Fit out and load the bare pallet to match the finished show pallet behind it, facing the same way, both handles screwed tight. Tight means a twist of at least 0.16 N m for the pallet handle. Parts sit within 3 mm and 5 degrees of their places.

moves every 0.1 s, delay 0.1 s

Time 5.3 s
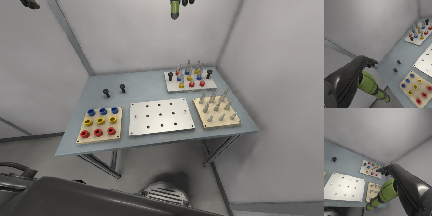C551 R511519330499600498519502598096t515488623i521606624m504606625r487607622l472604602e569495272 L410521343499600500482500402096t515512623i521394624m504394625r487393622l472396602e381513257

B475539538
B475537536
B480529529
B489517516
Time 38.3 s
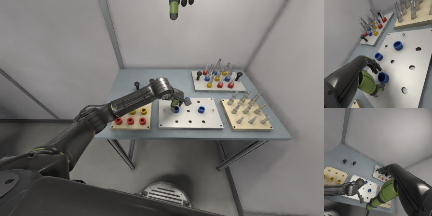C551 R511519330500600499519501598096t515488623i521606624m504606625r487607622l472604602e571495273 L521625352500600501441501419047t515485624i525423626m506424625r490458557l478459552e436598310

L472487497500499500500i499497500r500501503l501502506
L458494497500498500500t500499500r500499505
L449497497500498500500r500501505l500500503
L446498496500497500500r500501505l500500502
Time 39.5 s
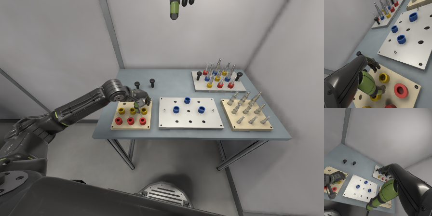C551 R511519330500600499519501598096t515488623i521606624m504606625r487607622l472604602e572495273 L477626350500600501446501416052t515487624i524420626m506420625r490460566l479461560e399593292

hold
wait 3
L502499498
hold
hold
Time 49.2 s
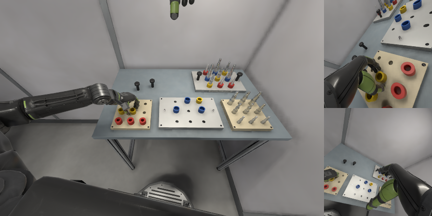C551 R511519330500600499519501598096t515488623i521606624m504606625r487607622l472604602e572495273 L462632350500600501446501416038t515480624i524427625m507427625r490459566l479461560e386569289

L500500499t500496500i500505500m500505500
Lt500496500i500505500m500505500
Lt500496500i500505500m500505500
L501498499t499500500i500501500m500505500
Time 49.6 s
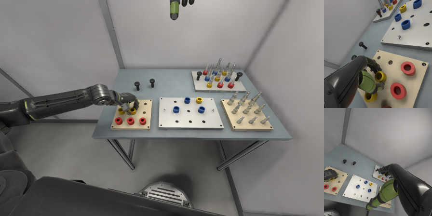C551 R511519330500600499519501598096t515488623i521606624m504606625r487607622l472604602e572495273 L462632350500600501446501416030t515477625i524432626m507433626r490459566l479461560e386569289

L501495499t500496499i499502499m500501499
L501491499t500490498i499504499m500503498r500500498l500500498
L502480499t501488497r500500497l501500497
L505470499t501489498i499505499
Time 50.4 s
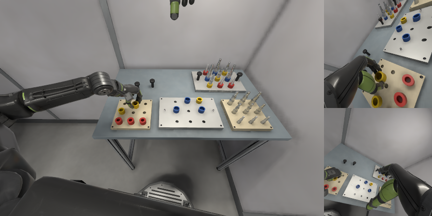C551 R511519330500600499519501598096t515488623i521606624m504606625r487607622l472604602e572495273 L473617351501600501446501416028t515476624i524433626m506434625r490460561l479460555e391568296

L556497501500502501500l500500498e539505537
L556498500500502501500r500499497l500499498
L556498500501503500500t501488497i499506498l500499498
L555499500501503499500r500499498
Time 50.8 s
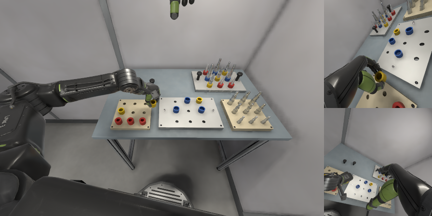C551 R511519330500600499519501598096t515488623i521606624m504606625r487607622l472604602e572495272 L497617351500600501443500418027t515476624i523433626m506434625r490459558l479459553e409570310

L555499500500503500500i499507498m500505498
L556499500500503500500t501488497r499499499l500499499
L556499500t501487497m500506498r499499499e551500517
L555502500501502500500t501486497i499508498
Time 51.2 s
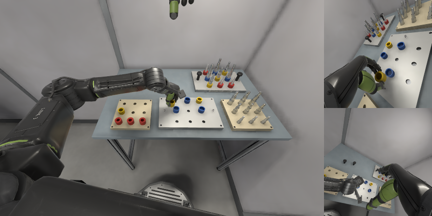C551 R511519330500600499519501598096t515488623i521606624m504606625r487607622l472604602e572495272 L521617352500600500440500420027t515476624i523433625m506434625r490458557l478458551e431572319

L549508500r500499499
L540515499
L526518499
L512517499500501499500
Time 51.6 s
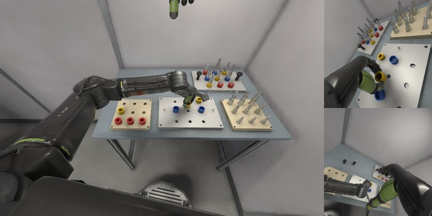C551 R511519330500600499519501598096t515488623i521606624m504606625r487607622l472604602e571495272 L538623352499600501439500421027t515476624i523433625m506434625r490457556l478458551e447575321

L503510500
L500504499
hold
L500499499
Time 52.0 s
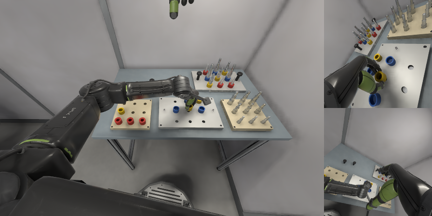C551 R511519330500600499519501598096t515488623i521606624m504606625r487607622l472604602e571495272 L539626352500600501438501422027t515476624i523433625m506434625r490457556l478458551e448577320

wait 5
L499499499
hold
hold
hold
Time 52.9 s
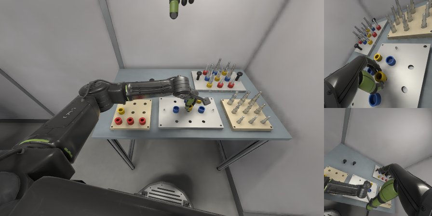C551 R511519330500600499519501598096t515488623i521606624m504606625r487607622l472604602e571495272 L539626352500600501438501422027t515476624i523433625m506434625r490457556l478458551e448577320

hold
L500500499
L500502498
L500504498
L500504499
L500504499
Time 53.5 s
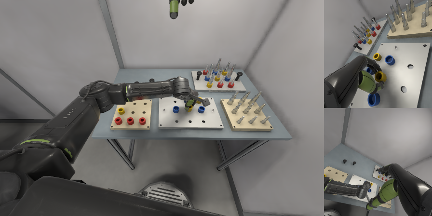C551 R511519330500600499519501598096t515488623i521606624m504606625r487607622l472604602e571495272 L539627352500600501438501422027t515476624i523433625m506434625r490457556l478458551e448578320

L500504499t500486497i500508498
L499505499
L500504499
L500504499
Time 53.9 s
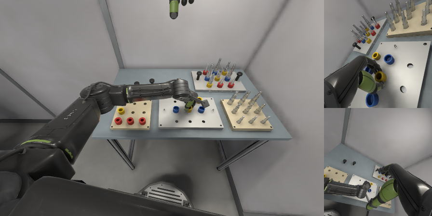C551 R511519330500600499519501598096t515488623i521606624m504606625r487607622l472604602e571495272 L539630352500600501438501422027t515475624i525433625m506434625r490457556l478458551e448579319

L500503499
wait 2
Lt501489498i499505499m500505499
L499498499t500496500i500502500m500502500
L499495499t500501500i500499500m500499500
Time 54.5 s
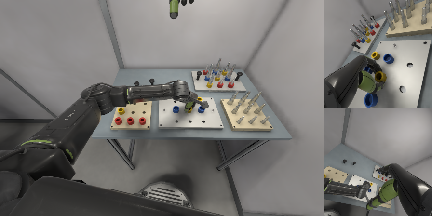C551 R511519330500600499519501598096t515488623i521606624m504606625r487607622l472604602e571495273 L539631352500600501438501422027t514476624i524433625m506433625r490457556l478458551e448580319

L499491499t500503500i500497500m500497500
L499483498t500505499i500495499m500495499e499489503
L495477498t500512500i500486500m500487500r500502504l501502502
L484480499500499500500t501509500i499489500m500489500r500501504l501503503
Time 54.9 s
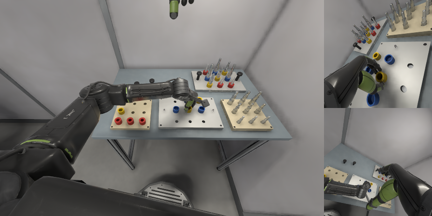C551 R511519330500600499519501598096t515488623i521606624m504606625r487607622l472604602e571495272 L539626352500600501438501422036t514480624i525429625m506429625r490457556l478458551e447576320

L471487499t501505500i499493500r500502507l500501504
L458493498500499500500l500501503
L449497498500498500500r500500504e452498491
L445499498500497500500r500500502l500500502e451495488
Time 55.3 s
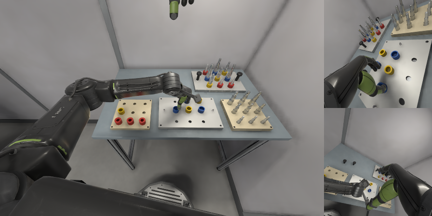C551 R511519330500600499519501598096t515488623i521606624m504606625r487607622l472604602e571495272 L521621352500600501440501420052t515487624i524420625m506419625r490460563l478461556e430575318

L445500498500497500500r500500502l500500502
L445499498500497500500r500500502
L445499498499496501500l501500502
L446499498499496501500r500500501
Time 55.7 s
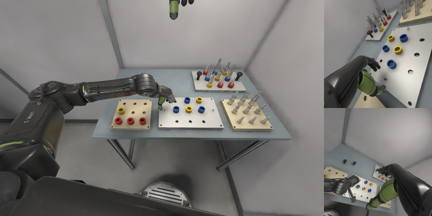C551 R511519330500600499519501598096t515488623i521606624m504606625r487607622l472604602e572495272 L500621351501600502443502418052t515487624i524420625m506419625r490459565l478461557e409573310

L446499498500497500500l501500502e458490471
L446499498500497500500l500500501e459488468
L446499498500497501500e462488466
L446499498500497501500e467488465
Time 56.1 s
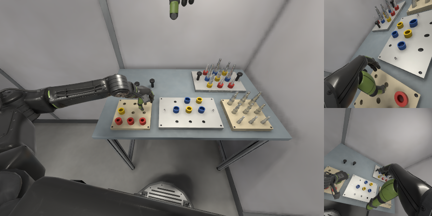C551 R511519330500600499519501598096t515488623i521606624m504606625r487607622l472604602e572495273 L476621351501600501448501415052t515487624i524420625m506419625r490460566l479461559e391568296

L446499498500497500500
L450502498
L456505498
L469508499500499501500
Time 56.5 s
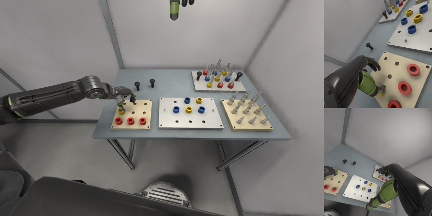C551 R511519330500600499519501598096t515488623i521606624m504606625r487607622l472604602e572495273 L451623351501600501451502413052t515487624i524420625m506419625r490460566l479461559e380564281

L483511499
L494508499
L499503499
hold
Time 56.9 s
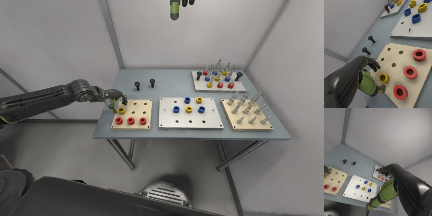C551 R511519330500600499519501598096t515488623i521606624m504606625r487607622l472604602e573495273 L446626351500600501451501413052t515487624i524420625m506419625r490460566l479461559e379564279

hold
hold
L500499499
L501500499t500495500i500505500m500505500
L501504499
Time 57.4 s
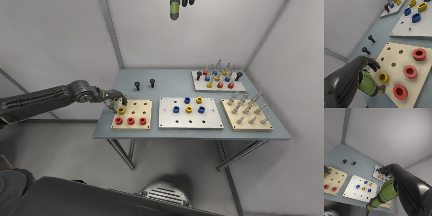C551 R511519330500600499519501598096t515488623i521606624m504606625r487607622l472604602e572495273 L446627351500600501451501413048t515485624i524422625m506422625r490460566l479461559e379564279

L501508499t500495500i500505500m500505500
L501510499t500496500i500504500m500505500
L501510498t500496500i500504500m500505500
L501506498i500504500m500505500
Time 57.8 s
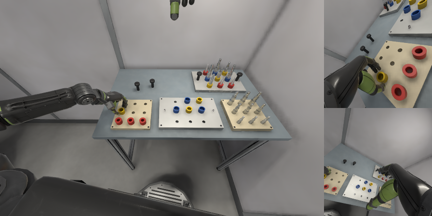C551 R511519330500600499519501598096t515488623i521606624m504606625r487607622l472604602e572495273 L446631350500600501451501413038t515480624i524427625m506427625r490460566l479461559e379565279

L501502499t500496500i500504500m500505500
Lt500496500i500504500m500505500
Li500504500m500505500
Lt500499500i500504500m500505500
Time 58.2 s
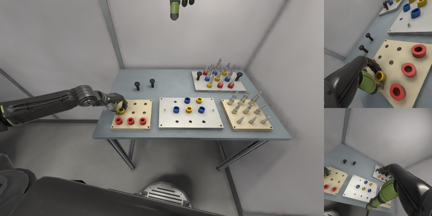C551 R511519330500600499519501598096t515488623i521606624m504606625r487607622l472604602e572495273 L446632350500600501451501413030t516477624i524431625m506433626r490460566l479461559e380565279

L500498499t500498499i499500500m500501499
L500495499t500492498i499502499m500503498r500500499l500500499
L501490499t501486497i499504499m500505498r500500497l501500497
L502481499t501485497i500506499m500507498
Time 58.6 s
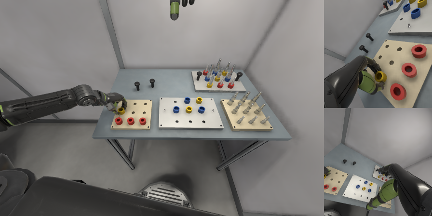C551 R511519330500600499519501598096t515488623i521606624m504606625r487607622l472604602e572495273 L446630350500600501451501413028t516476624i523432625m506433625r490460565l479461558e379565279

L505475498r500500497
L515477496t500487497i499507498m500508497r500500497l501500498
L526483494500501500500l500500498
L539491491499502500500r500500497l500500498
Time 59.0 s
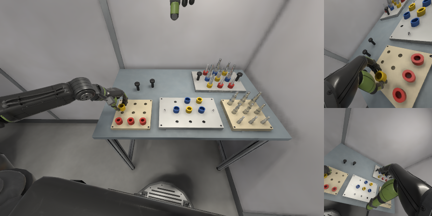C551 R511519330500600499519501598096t515488623i521606624m504606625r487607622l472604602e573495273 L454621349500600501451501413027t516475624i523432625m507434625r490460561l479461555e380564281

L549496489500503500500r500500497l500500498e520508530
L554498489500503500500e524508534
L555499488500504500500r500499497l500499498
L555499487500504500500
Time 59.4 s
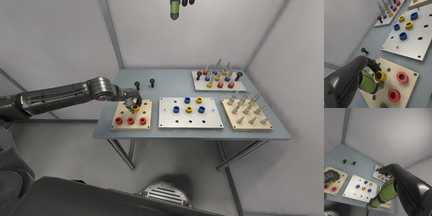C551 R511519330500600499519501598096t515488623i521606624m504606625r487607622l472604602e572495273 L474621345500600501447501415027t516475624i523432625m507434625r490460559l479461553e390568295

L555499487500504500500
L555499487500504500500
L554499488500504500500r499499499l500499499e543509530
L554499488501503500500e545508527
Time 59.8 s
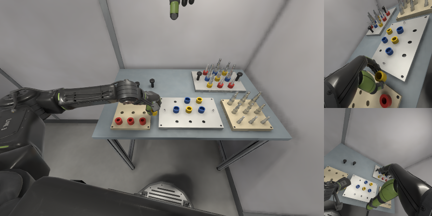C551 R511519330500600499519501598096t515488623i521606624m504606625r487607622l472604602e572495273 L498621340500600500442500419027t516475624i523432625m507434625r490459557l479460552e408573309

L553499488501503500500e547508523
L548501488r500499499l500499499e544508518
L540504491500501499500e538508512
L526509494500501499500
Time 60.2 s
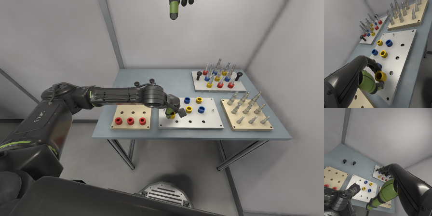C551 R511519330500600499519501598096t515488623i521606624m504606625r487607622l472604602e571495273 L518622336500600501439501420027t516475624i523432625m507434625r490458556l478458551e426577317

L513511496
L504508498
L500503499
hold
